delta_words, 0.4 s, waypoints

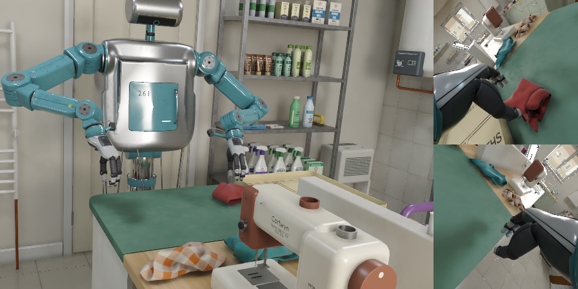R -302 435 1362, 0 100 0, 68 0 -73, 36, tips 15 21 124, 21 72 126, 4 72 126. L 99 465 1624, 2 99 -12, -30 12 95, 70, tips 15 -5 124, 21 -90 126, 4 -90 125. Base. Camera 1417, 2 21 98, 100 -7 0

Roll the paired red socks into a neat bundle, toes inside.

R right 0 close 1t500500500i500501500m500500500 L left 12 down 15 near 9 tipaway 6 ccw 19 tipleft 2 open 26t500517498i500484499m500483500 B500500500
